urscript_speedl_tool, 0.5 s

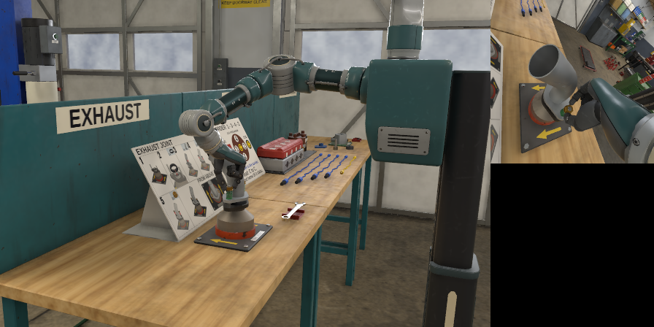R -39 322 1261, 1 100 10, 86 -6 50, 9, tips 15 30 124, 16 65 124, 7 44 64, -10 41 57, -22 41 52. Base. Camera 491, 0 20 98, 100 -2 0

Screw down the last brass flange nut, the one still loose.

speedl(in_tool([0.001, 0.000, 0.000, 0.00, 0.01, -0.01]), a=5)
rq_move(225)
set_thumb([0.000, -0.003, 0.000])
set_index([-0.001, 0.001, 0.002])
set_middle([-0.002, -0.002, 0.013])
set_ring([0.000, 0.000, 0.012])
set_little([0.000, -0.001, 0.010])
set_base([0.000, 0.000, 0.000])
